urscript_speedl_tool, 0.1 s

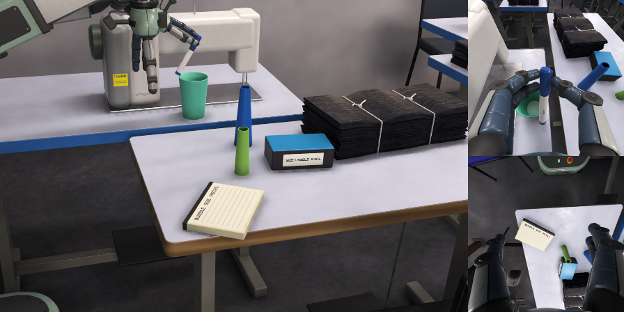R -175 422 1245, 0 100 0, -29 0 96, 126, tips 0 -75 146, 12 74 147, -12 74 147. L -106 485 1759, 83 53 19, 21 3 -98, 16, tips 0 16 144, 12 -17 146, -12 -17 146. Camera 744, 1 44 90, 100 -3 0

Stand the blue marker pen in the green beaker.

speedl(in_tool([0.000, 0.000, 0.000, 0.00, 0.00, 0.00]), a=5) # right
rq_move(0) # right
set_thumb([0.000, 0.000, 0.000]) # right
set_index([0.000, 0.000, 0.000]) # right
set_middle([0.000, 0.000, 0.000]) # right
speedl(in_tool([-0.024, -0.093, 0.076, 0.27, 0.53, -0.18]), a=5) # left
rq_move(253) # left
set_thumb([0.000, 0.000, 0.000]) # left
set_index([0.000, 0.000, 0.000]) # left
set_middle([0.000, 0.000, 0.000]) # left
